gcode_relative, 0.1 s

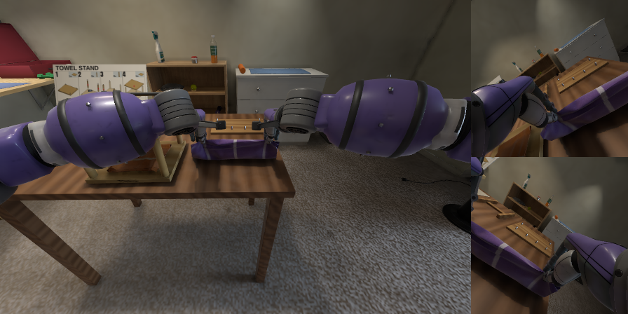R 705 -102 104, 35 1 -94, 93 4 35, 0, tips 14 37 125, 19 49 125, 4 48 125, -13 47 122. L 704 108 103, 35 3 -93, -93 -7 -35, 0, tips 18 -40 125, 23 -52 126, 4 -45 124, -12 -47 122. Base. Head 0 35. Camera 229 0 364, 82 0 -57, 0 -100 0

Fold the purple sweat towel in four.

T1 G91 G1 X-7.7 Y-0.2 Z-9.8 A0.0 B-1.4 C-0.1 S0.0
T2 G91 G1 X-8.3 Y0.0 Z-10.2 A0.1 B-0.7 C0.0 S0.0
